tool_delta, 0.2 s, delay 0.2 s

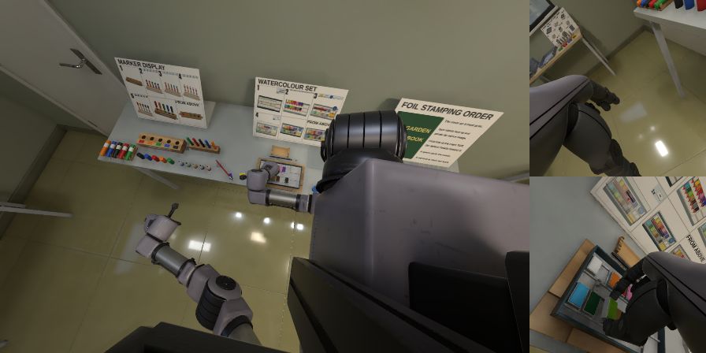R 26 847 285, 20 97 -12, 31 5 95, 15, tips 14 26 124, 22 66 126, 5 45 64, -12 42 57, -28 40 52. L -449 828 59, 0 100 0, 98 0 -19, 96, tips 15 12 123, 26 -105 124, 5 -106 125, -16 -106 122, -40 -102 103. Base. Camera 888, 0 95 31, 100 0 0

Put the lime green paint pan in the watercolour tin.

R503502511500499503485t501505499i500495499m500500501r500500501l500500501 L500500500 B500500500
